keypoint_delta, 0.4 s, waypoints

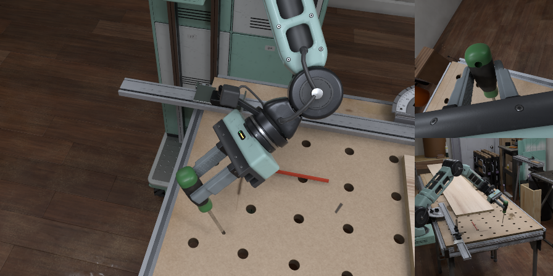R -16 540 327, -76 54 -36, -32 17 93, 32. Camera 736, 0 79 61, 100 0 0

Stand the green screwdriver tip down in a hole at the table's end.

R504535502472455513487439453
